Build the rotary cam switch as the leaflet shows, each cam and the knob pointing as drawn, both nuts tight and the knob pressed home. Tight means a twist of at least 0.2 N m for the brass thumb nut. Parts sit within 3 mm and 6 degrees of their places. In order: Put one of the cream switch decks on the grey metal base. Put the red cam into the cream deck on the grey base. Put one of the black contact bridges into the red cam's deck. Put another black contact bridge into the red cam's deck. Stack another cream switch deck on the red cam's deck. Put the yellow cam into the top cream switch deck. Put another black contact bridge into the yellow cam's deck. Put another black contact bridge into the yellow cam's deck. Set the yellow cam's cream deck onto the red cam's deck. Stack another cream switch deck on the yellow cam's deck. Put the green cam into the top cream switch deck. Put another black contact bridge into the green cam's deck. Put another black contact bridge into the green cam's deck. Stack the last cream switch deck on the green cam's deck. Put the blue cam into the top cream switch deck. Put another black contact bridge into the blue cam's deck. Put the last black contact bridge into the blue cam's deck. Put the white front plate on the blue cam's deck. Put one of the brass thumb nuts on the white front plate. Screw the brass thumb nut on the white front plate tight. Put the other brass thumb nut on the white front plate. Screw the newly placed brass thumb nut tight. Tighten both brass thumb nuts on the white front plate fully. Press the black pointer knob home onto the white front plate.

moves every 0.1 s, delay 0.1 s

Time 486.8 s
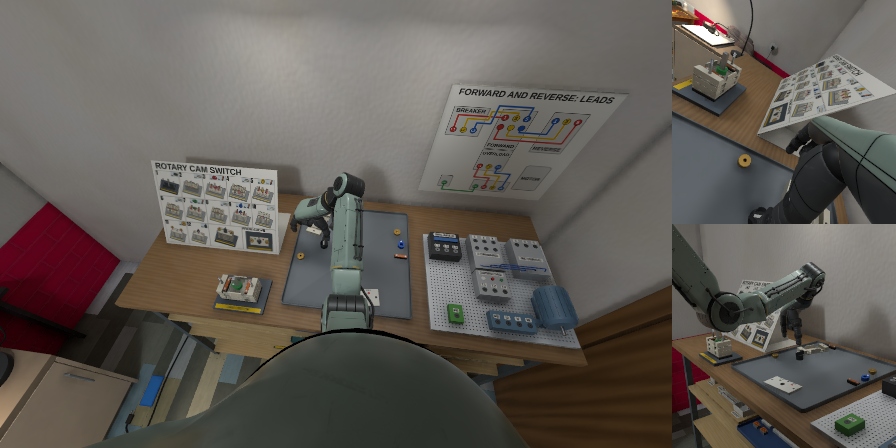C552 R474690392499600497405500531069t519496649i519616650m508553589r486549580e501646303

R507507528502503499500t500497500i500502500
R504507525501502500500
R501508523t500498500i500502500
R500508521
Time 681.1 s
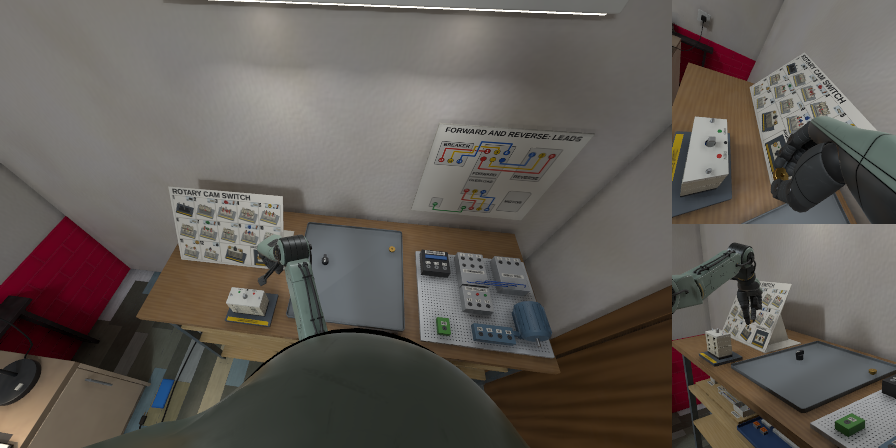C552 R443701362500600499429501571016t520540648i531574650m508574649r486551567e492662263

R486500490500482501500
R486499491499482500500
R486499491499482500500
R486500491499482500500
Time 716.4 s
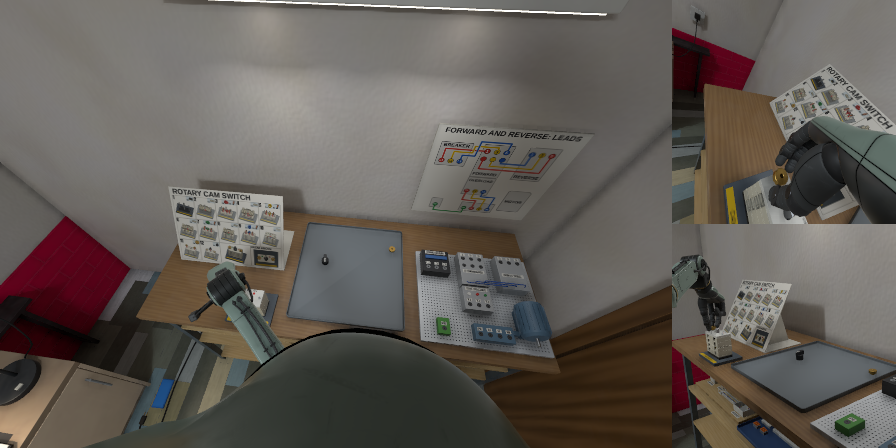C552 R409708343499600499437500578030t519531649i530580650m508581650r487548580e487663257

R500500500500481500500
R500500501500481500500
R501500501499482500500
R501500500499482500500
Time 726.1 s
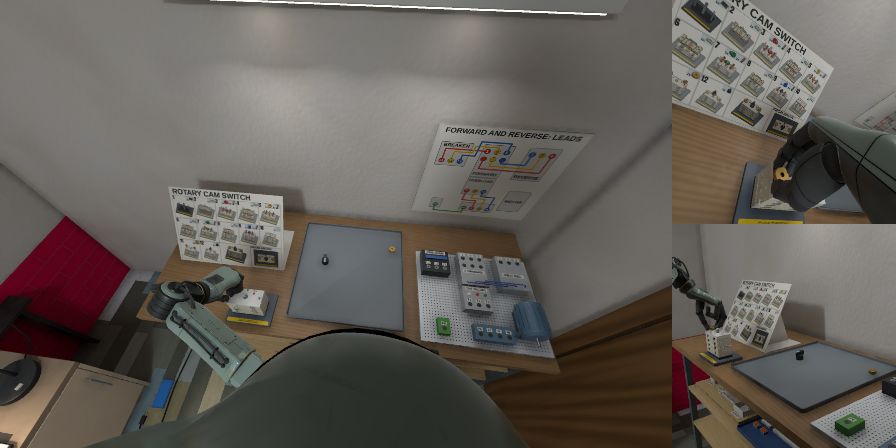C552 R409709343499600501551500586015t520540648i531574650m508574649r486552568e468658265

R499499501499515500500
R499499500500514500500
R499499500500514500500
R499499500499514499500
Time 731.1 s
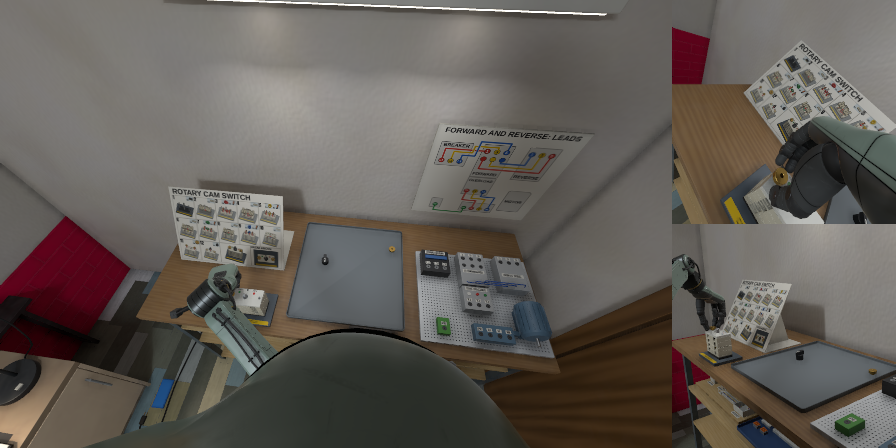C552 R409708343500600499470501595030t519532648i531581650m508581650r487548580e484663257

R501499500500482500500
R501500500500482500500
R500500501500482501500
R500500501500482501500
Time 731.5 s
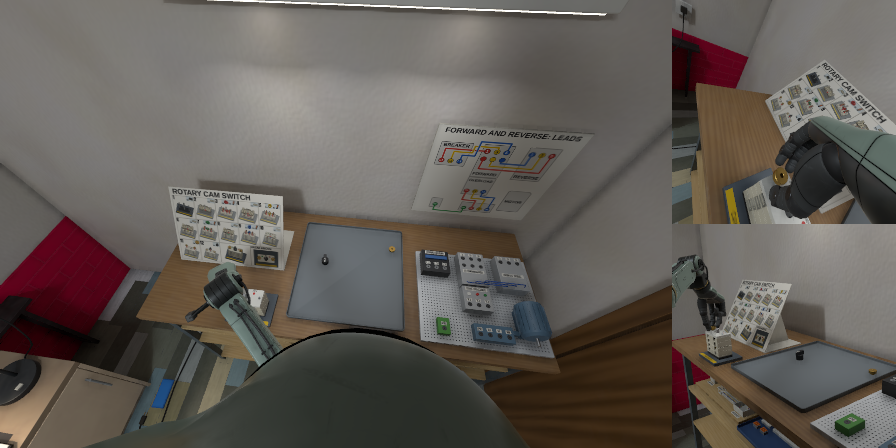C552 R409708343499600499442500581030t519532648i531581650m508581650r487548580e487663257

R500500501500482500500
R501500500500482500500
R501500500499482500500
R501500501499482500500
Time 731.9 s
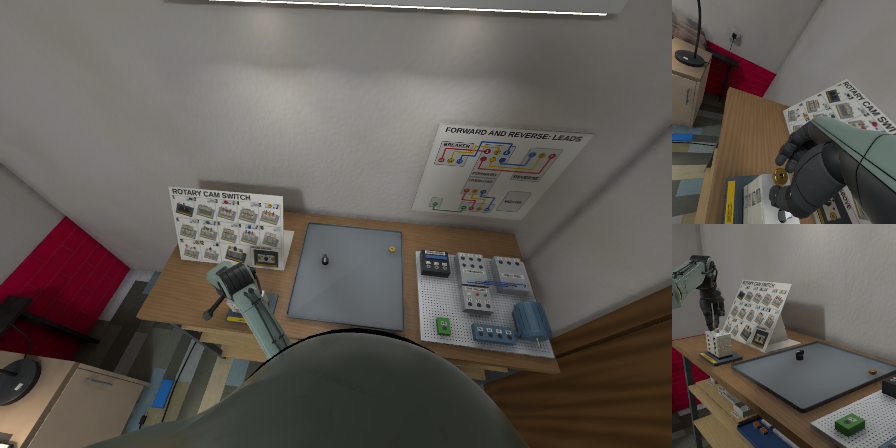C552 R409708343500600499424500565030t519532648i531581650m508581650r487548580e487663258

R501500501500482500500
R500500500500482500500
R500500500499482500500
R501500501499482500500
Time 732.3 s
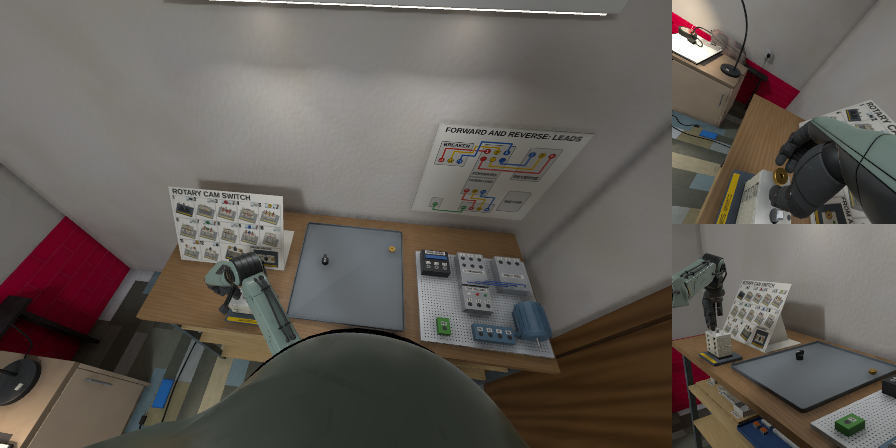C552 R409708343500600499409501541030t519532648i531581650m508581650r487548580e485662262

R501500500500482500500
R500499501500482501500
R500500500499482500500
R500500501499482500500
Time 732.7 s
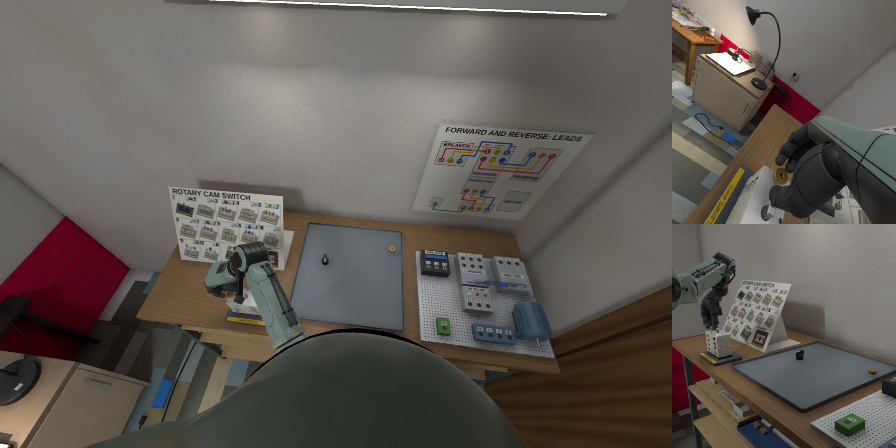C552 R409708343500600499401500514030t519532648i531581650m508581650r487548580e483660269

R500500501500483500500
R500500501500483500500
R500500500499482500500
R500500500499483500500
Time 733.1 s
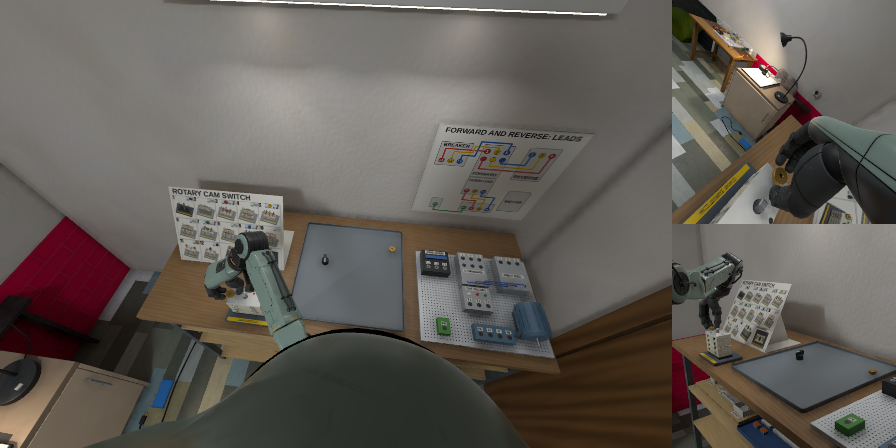C552 R409708343500600499401500486030t519532648i531581650m508581650r487548580e480658276

R500499501500483500500
R500499501500483500500
R500500500500484500500
R500501500500484499500
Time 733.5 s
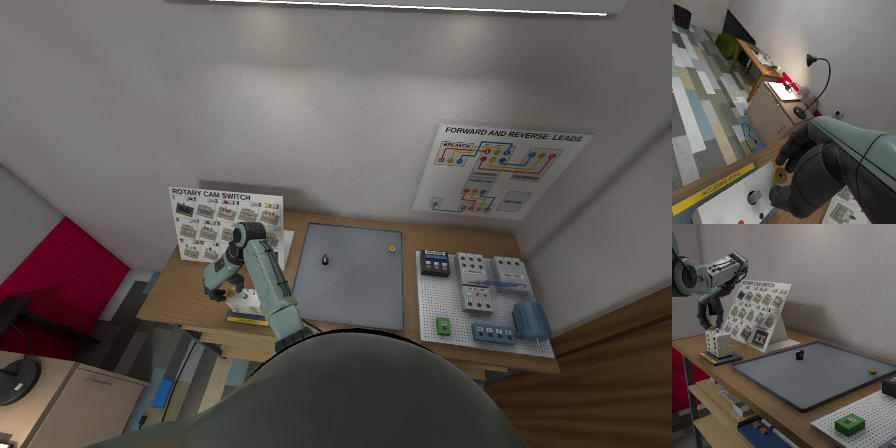C552 R409708343500600499408500461030t519532648i531581650m508581650r487548580e477654283

R500500500500484499500
R500500501499484500500
R500500501499484500500
R500499501500484500500
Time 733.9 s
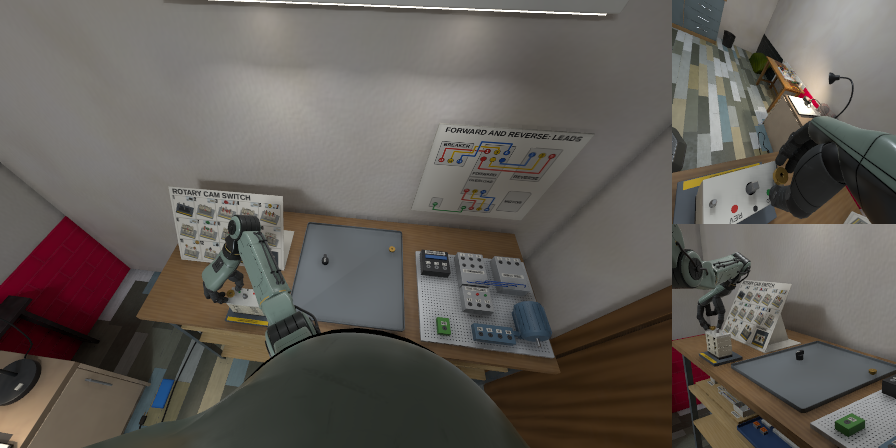C552 R409708343501600499421500439030t519532648i531581650m508581650r487548580e473650290

R500499500500485500500
R500500499500485500500
R499500500500485500500
R499500500500486499500
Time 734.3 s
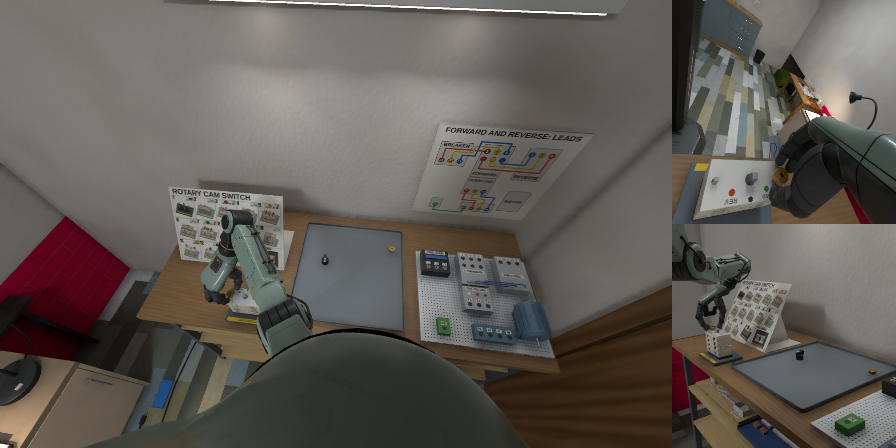C552 R409708343501600499438500422030t519532648i531581650m508581650r487548580e468645296

R500500500500486499500
R500500501500486500500
R500499501500487500500
R500500500500487500500
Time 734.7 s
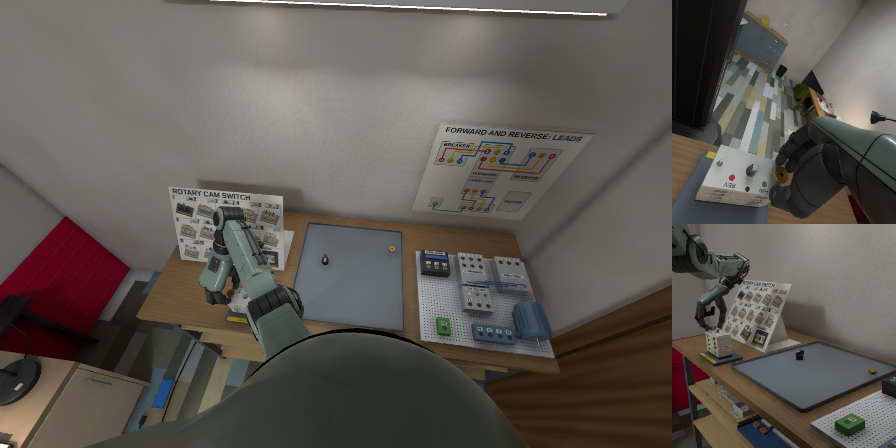C552 R409708343501600500456500410030t519532648i531581650m508581650r487548580e463640300

R499500500500488500500
R500500500500488499500
R500499500500488500500
R500500500500491500500
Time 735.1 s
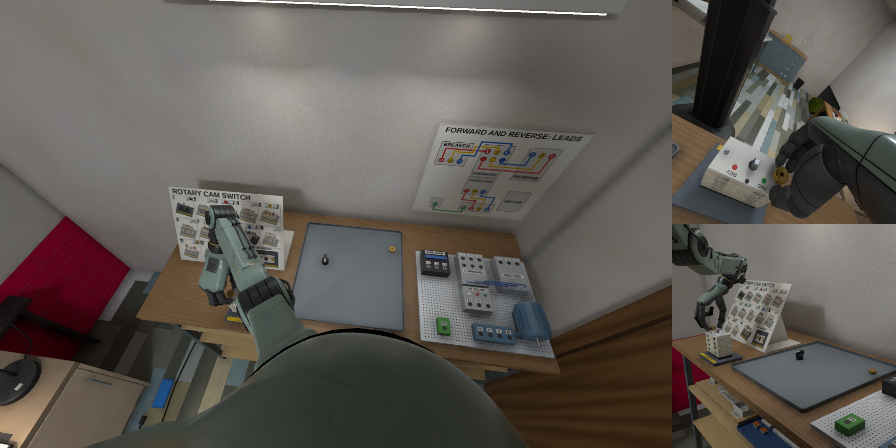C552 R409708343501600500474500403030t519532648i531581650m508581650r487548580e459636304

R500500500
hold
hold
Rt500502500i500497500m500497500
Rt500506500i500494500m500493500
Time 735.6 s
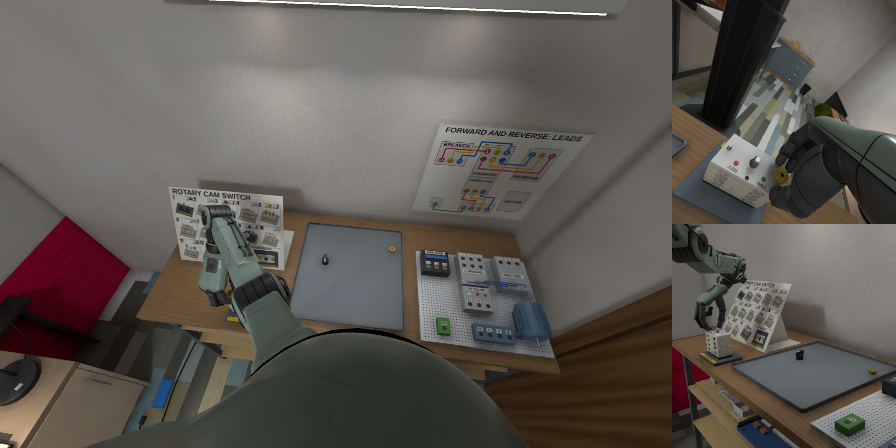C552 R409708343501600500479500402030t519532648i531581650m508581650r487548580e457634305

Rt500509500i500491500m500490500
Rt500503500i500495500m500495500
Rt500502501i500501500m500501500
Rt501502499i499498499m500498498
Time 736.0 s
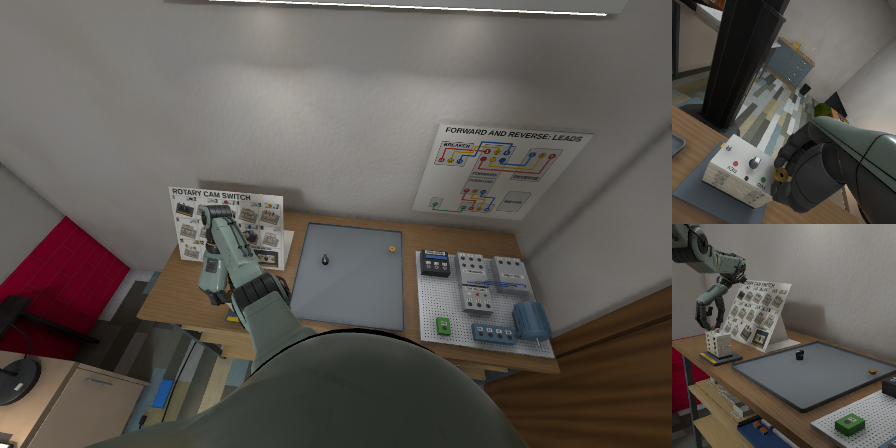C552 R409708343501600500479500402018t519538649i531575650m508575651r487548580e457634305

Rt501508498i499495499m500495498r500500497
Rt502513496i499491498m500491497r500500496
R500499500500502500500
R501499500500507500500t501513496i499491497m500491497r500500497
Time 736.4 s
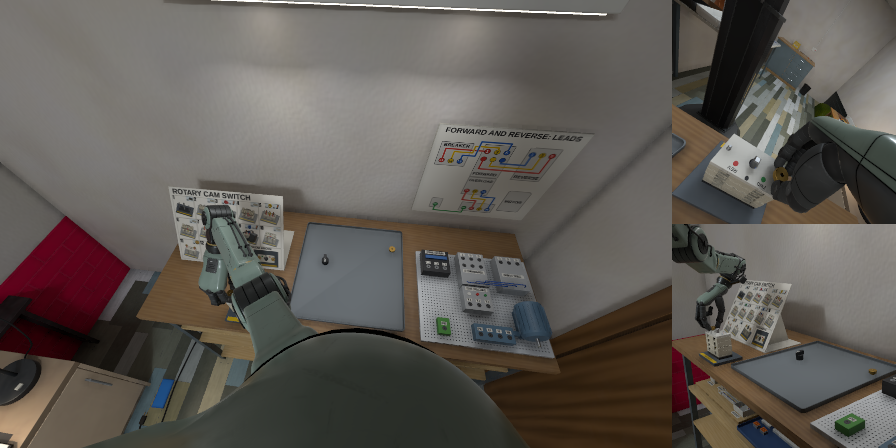C552 R409708343501600500479500402017t520539648i531575650m508575650r487548577e457634305

R501500500500510500500t501511497i499493498m500493498r500500497
R501500500500511500500t501509497i499494498m500494498r500500497
R501499500500512500500t502511497r500501497
R501500500500512500500t502512496i498493498m499492497r500501497
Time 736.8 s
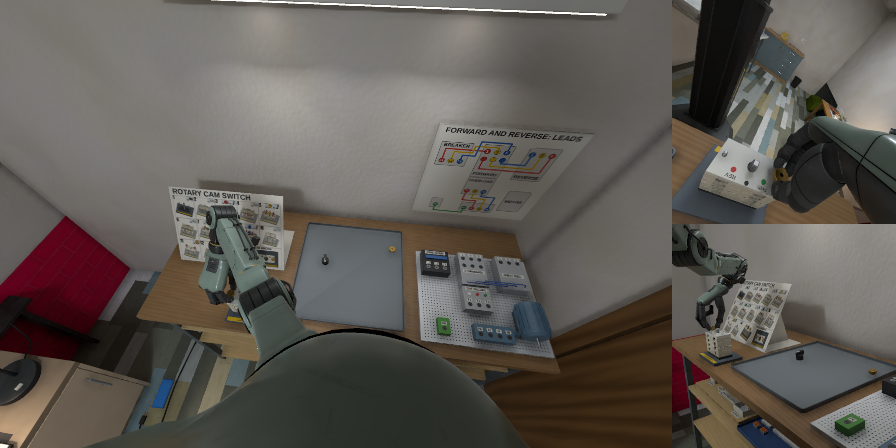C552 R409708343502600499467500406016t519539648i531573650m508574650r487548573e460637303

R501500501500513500500t503513496r500501497
R501499500500513500500r500501497
R501499500500513500500
R501500500501514500500
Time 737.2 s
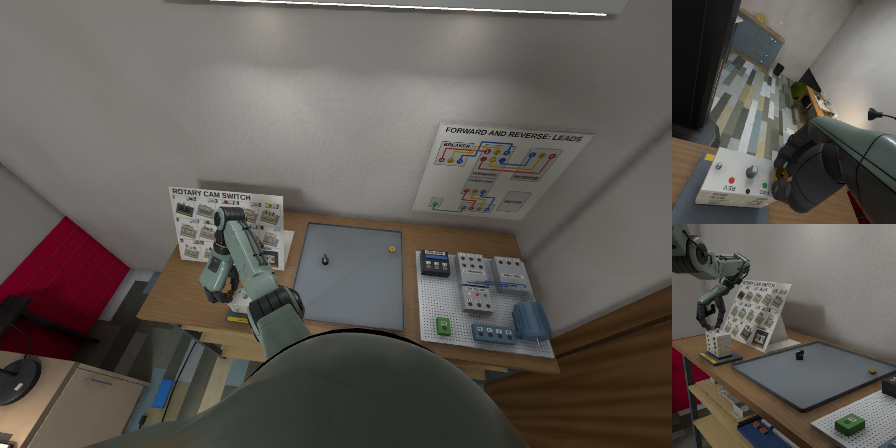C552 R409708343502600499449500414015t519539648i531574650m507574650r487550570e464641300

R501500500501514501500r500502499
R501499499500514501500
R501500499500514500500
R501500500500514500500
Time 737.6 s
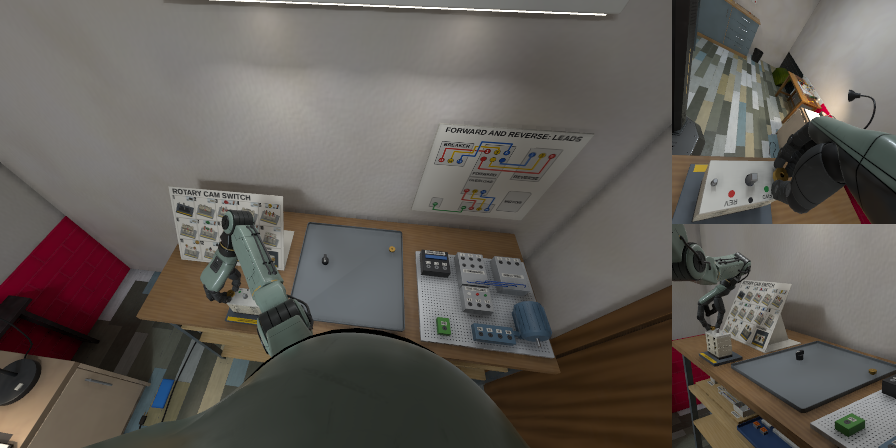C552 R409708343501600499430500429015t519539648i531574650m507573650r486552568e470647294

R501499500500515500500
R501500499500515500500
R501500499500515500500
R501500499500516500500
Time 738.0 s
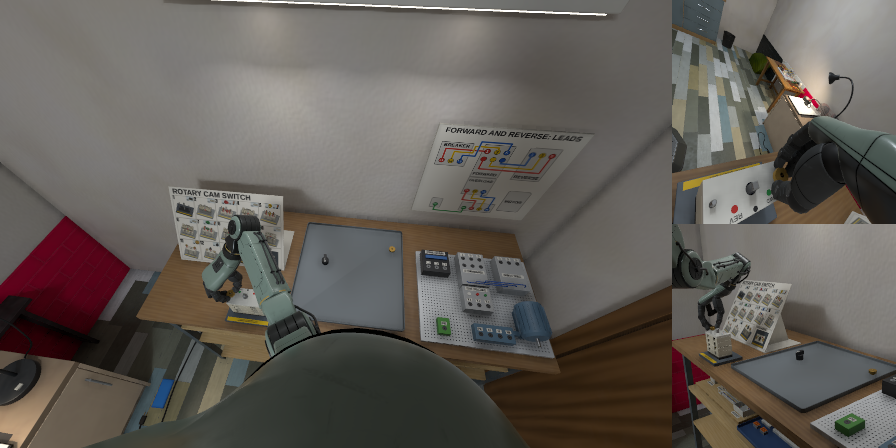C552 R409708343501600499417500444015t519539648i531574650m507573650r486552568e473650290

R501500499501516500500
R501500499501516500500
R501500499500516500500
R501500499500516500500
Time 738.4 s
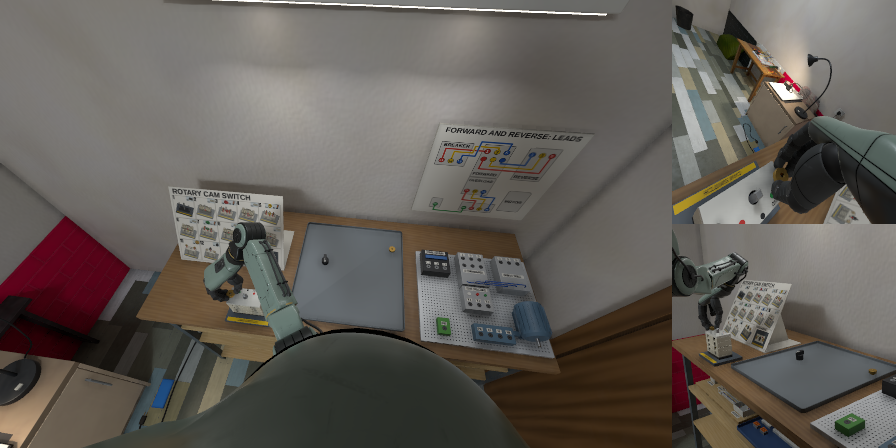C552 R409708343501600499406500466015t519539648i531574650m507573650r486552568e477655283

R500500499500516500500
R500500499500516500500
R501500499500516500500
R501500499501517500500t502511497m500494498
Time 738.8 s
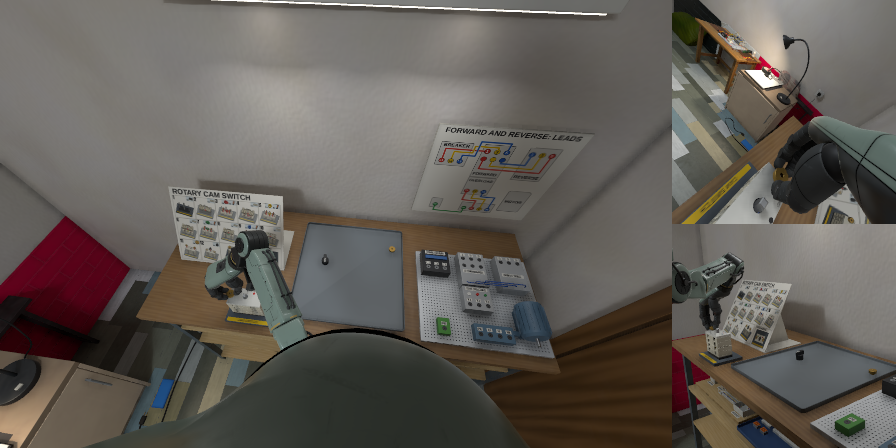C552 R409708343500600498400500490015t519539648i531574650m507573650r486552568e480658276

R500500499501517500500t502513496i499492497m500493497
R500499499500517500500
R500499499500517500500
R500500499500517500500
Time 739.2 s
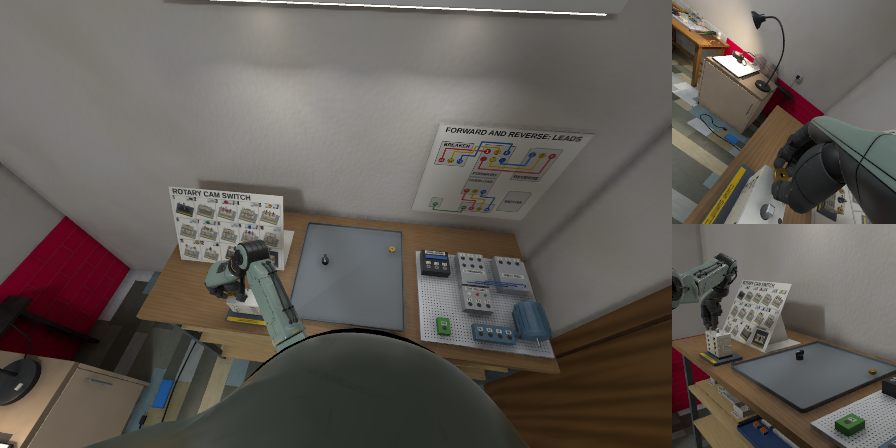C552 R409708343500600498401500516015t519539648i531573650m507573650r486552568e483660269

R500499499501517500500
R500499499501517499500
R500499499500517500500t502511497i498493498m500494498
R500500499500517500500t503513496m500493497
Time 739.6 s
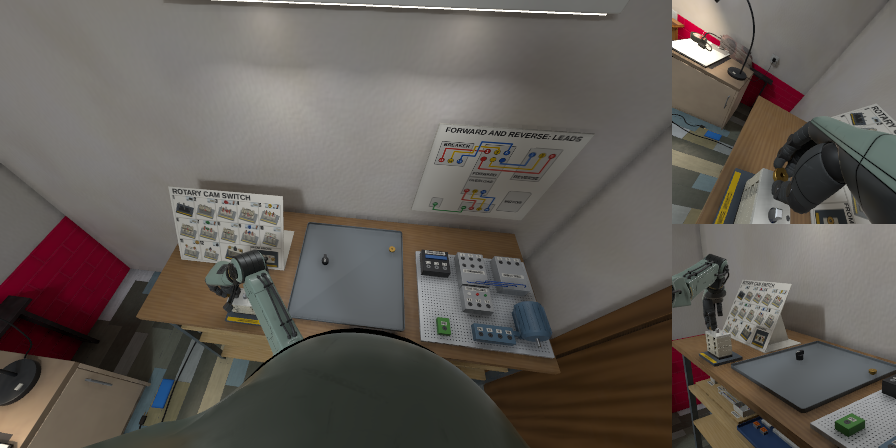C552 R409708343500600499409500542015t519539648i531573650m507573650r486552568e485662263

R500499499500517500500
R499499499500517500500
R499500499501517500500
R499499499501517500500
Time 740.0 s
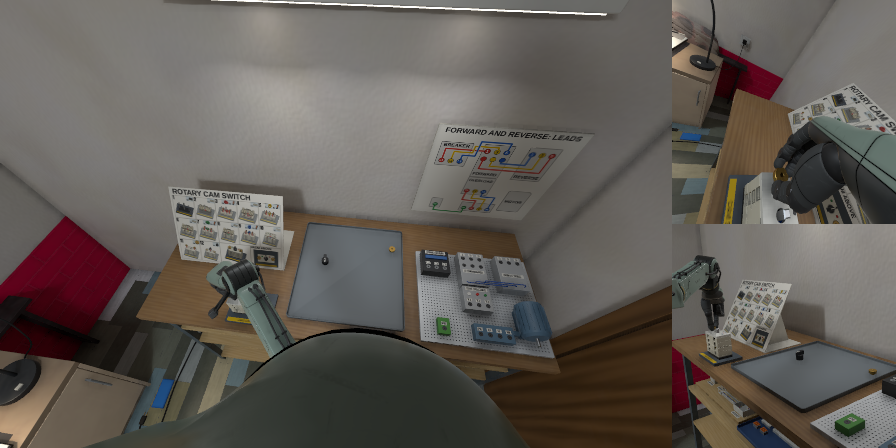C552 R409709343499600498425500567015t519539648i531573650m507573650r486552568e487663258

R499499500500518499500
R499500500500518499500
R499499499500517500500
R500499499500517500500
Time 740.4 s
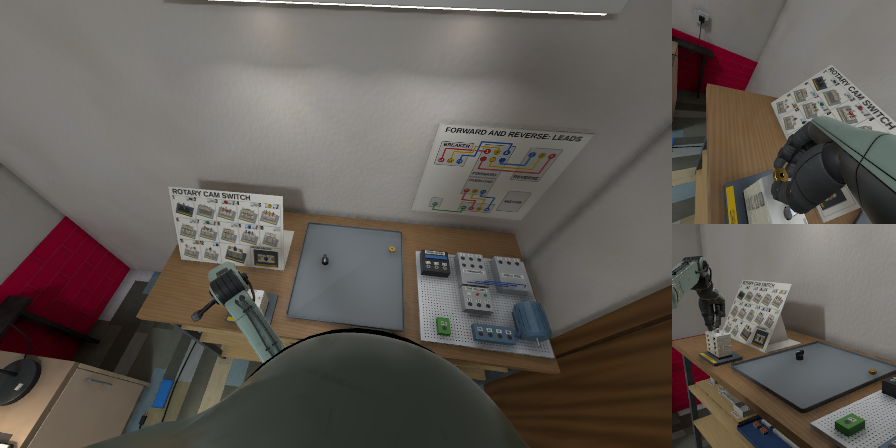C552 R409709343499600499444500583015t519539648i531573650m507573650r486552568e486663257

R499499499500517500500
R499499499500517499500
R499499500500517499500
R499500500500516500500
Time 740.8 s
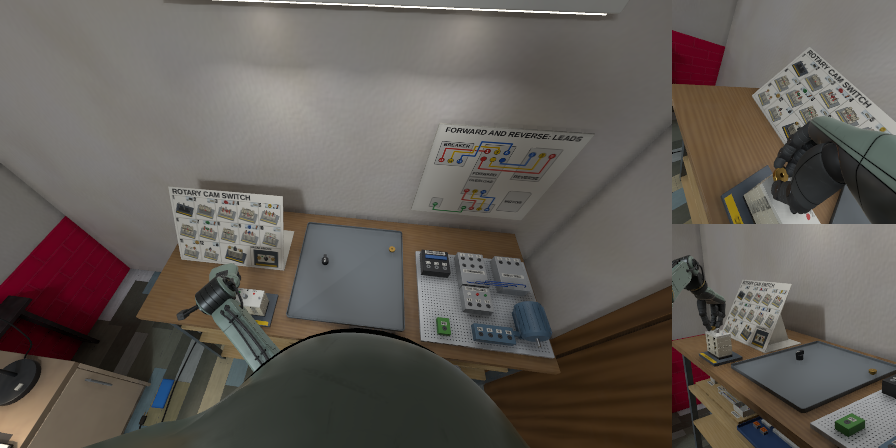C552 R409708343499600499467500594015t519539648i531573650m507573650r486552568e485663256

R499499499500516500500
R499499499500517499500
R499500500500517499500
R499499500500516500500
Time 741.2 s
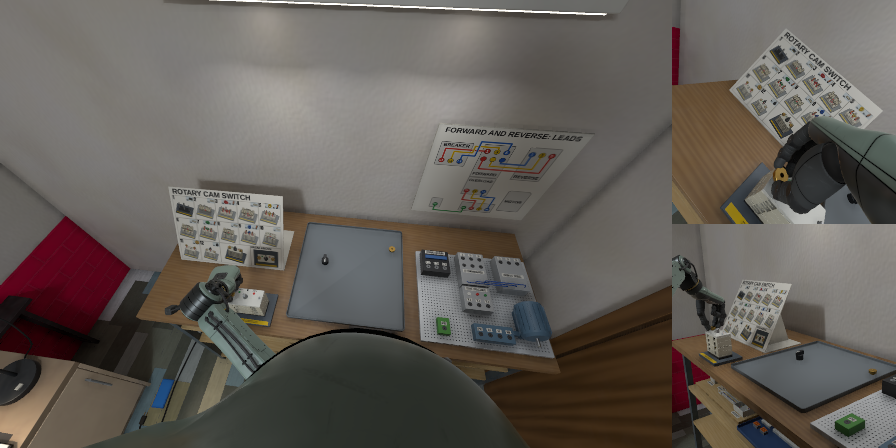C552 R409709343499600500493500600015t519539648i531573650m507573650r486552568e481662257

R499499500500516500500
R499500500499516499500
R499500500499515499500
R499499500500515500500
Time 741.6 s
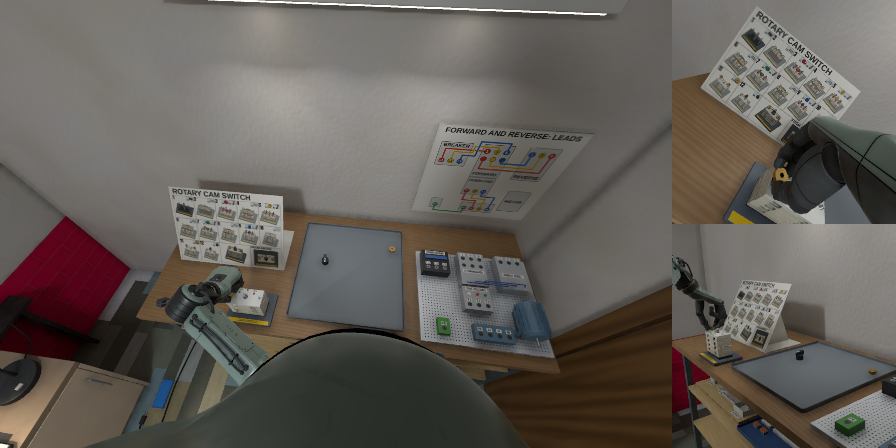C552 R409709343498600500518500598015t519539648i531573650m507573650r486552568e476661260

R499499500500516500500
R499500500499515499500
R499500500499515499500
R499499501500515500500
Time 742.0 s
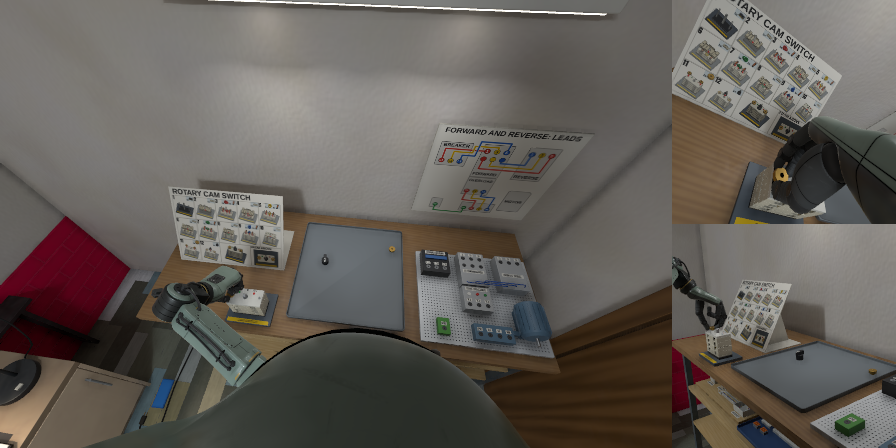C552 R410709343499600501540500592015t519539648i531573650m507573650r486552568e471659263

R499499501500514500500
R499500500499514500500i498492498m500494498
R499500500499514500500
R499499501499514499500
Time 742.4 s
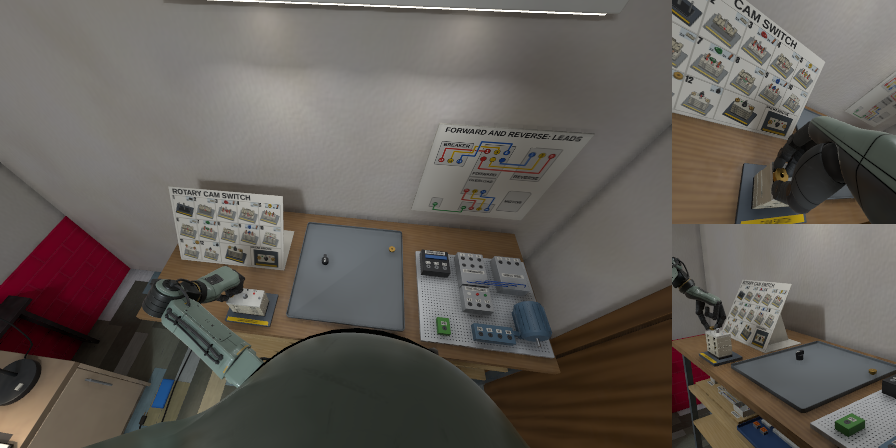C552 R409709343498600501562500578015t519539648i531573650m507573650r486552568e463656268

R499499501499513499500
R499500500500513500500
R499499500500513500500
R499500501499512500500
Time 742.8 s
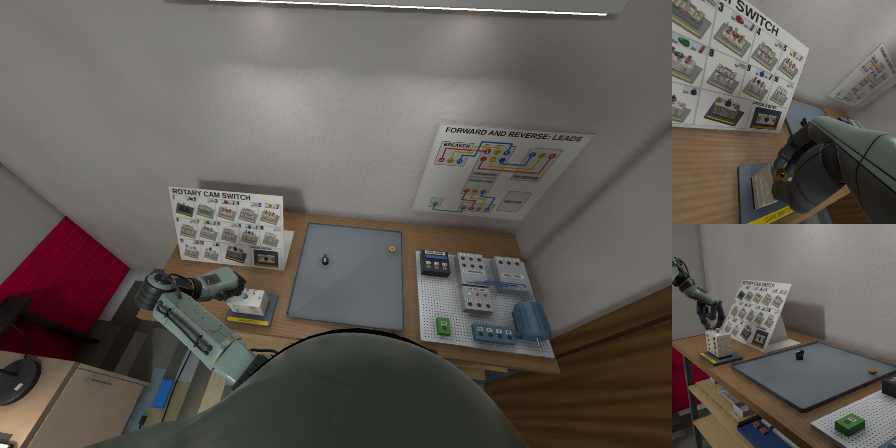C552 R410708343499600501575500566015t519539648i531573650m507573650r486552568e459653270

R499500501499512500500
R500499501499512500500
R500500501499512500500
R500500500500511500500
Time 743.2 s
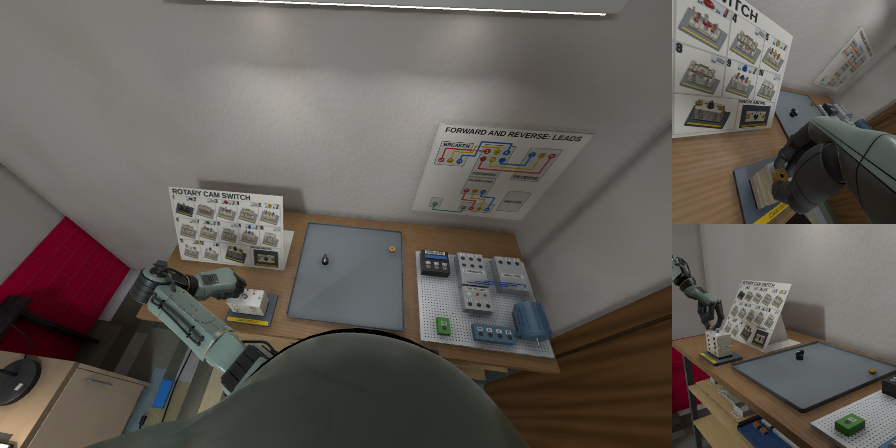C552 R409708343499600501586500550015t518539648i530573650m507573650r486552568e454650274

R500499500500508500500
R500500500499504500500
Rt503511497i499493497m501495498r500500499
Rt503508498i499494498m501496499
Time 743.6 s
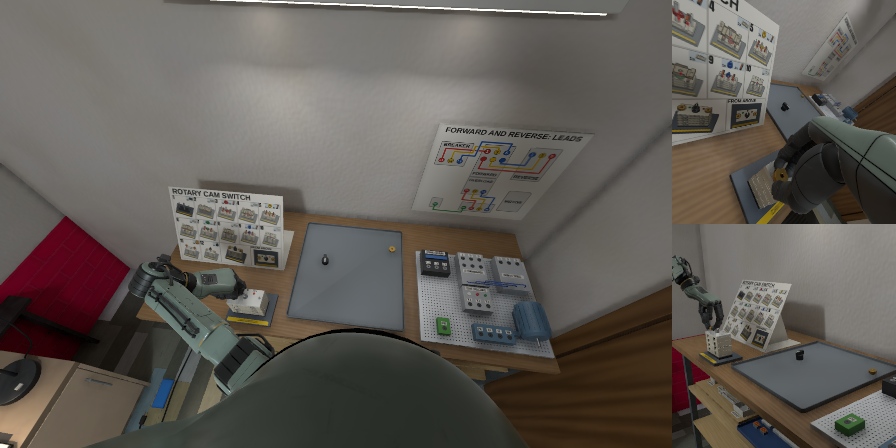C552 R410709343500600501592500539015t519539648i531573650m507573650r486552568e452648277

hold
Rt501504499i499497499m500498499
Rt499500500i499500500m499500500r500500501
hold
Rt500499500i500501500m500501500
hold
Rt500499500i500501500m500502500
Rt500495500i500505500m500506500
Rt501495500i500507499m500507499r500498505
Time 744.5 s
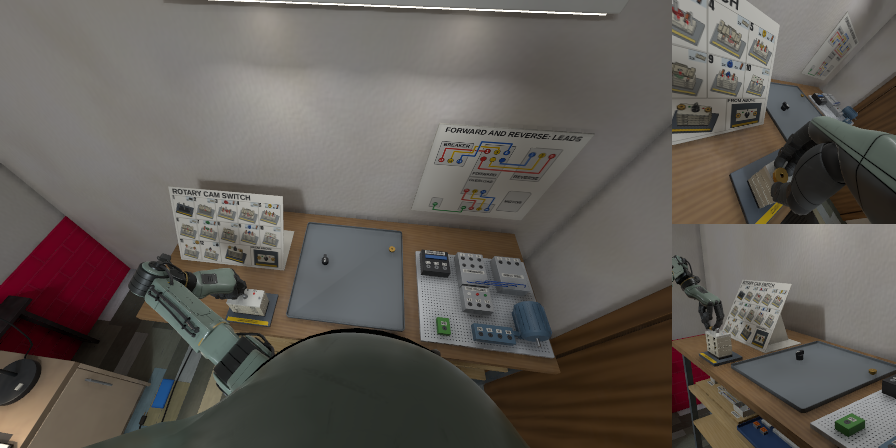C552 R409708343500600501592500539020t519537648i531575650m508575650r486552568e452647277

Rr500497508
R500499500i500502500m501502500r500497508
R500499500500497500500m501499500r500499506
R500500500500492500500r500499504
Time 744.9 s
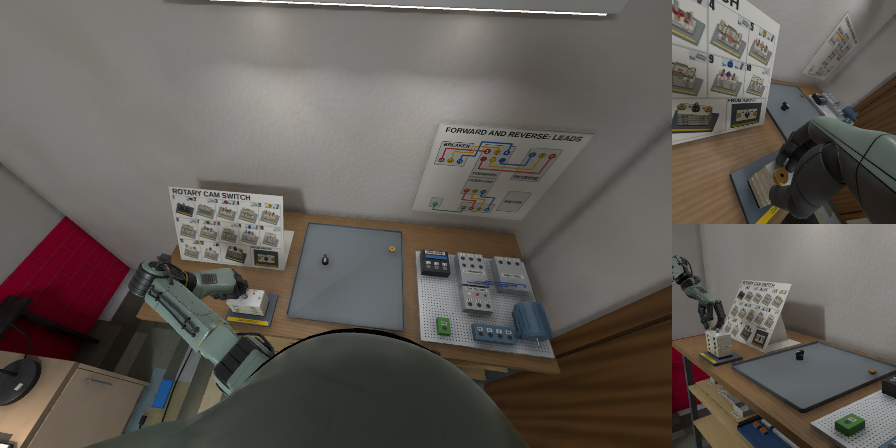C552 R409708343500600501592500539031t519532648i531582649m508582650r487549575e452647277

R500500500500489500500i500499500m500499500r500500503
R501500499500488500500
R501500499500488500500
R501500500500487500500
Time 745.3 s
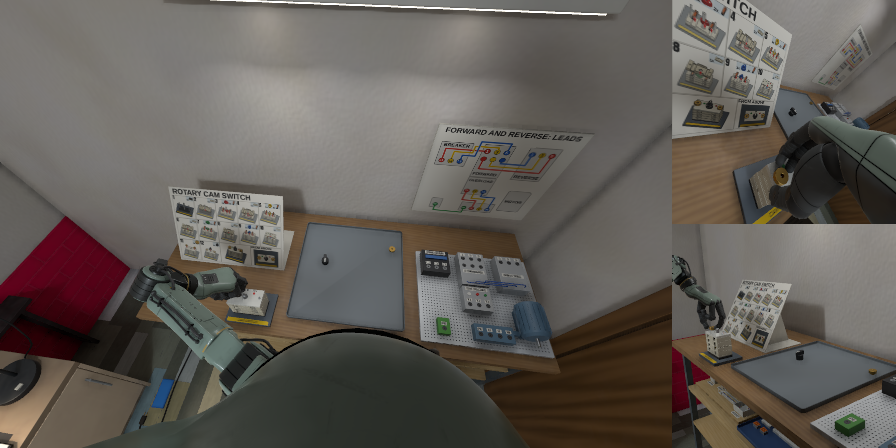C552 R409708343499600501585500553030t519532648i531581650m508581650r487549579e455650274

R500500500500487501500
R500500499500487500500
R500500500501486500500
R501500500501485500500
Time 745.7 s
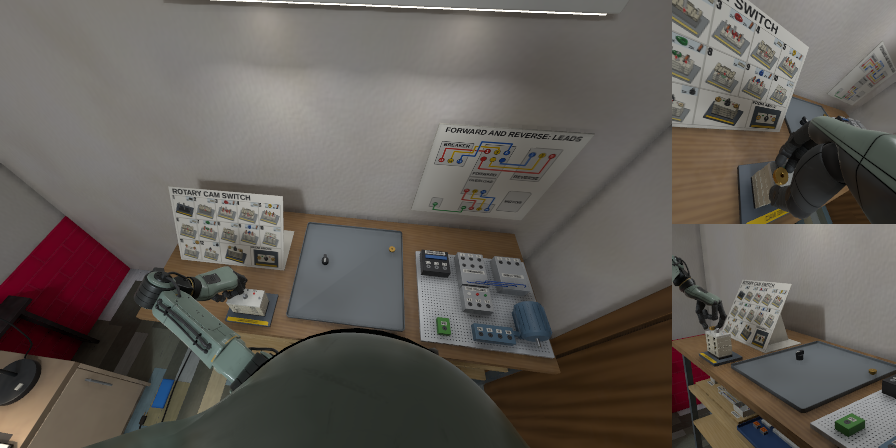C552 R409708343499600500573500569030t519532648i531581650m508581650r487549580e460653270

R501500499500485500500
R501500499500485501500
R501500500500485501500
R501499500500485500500
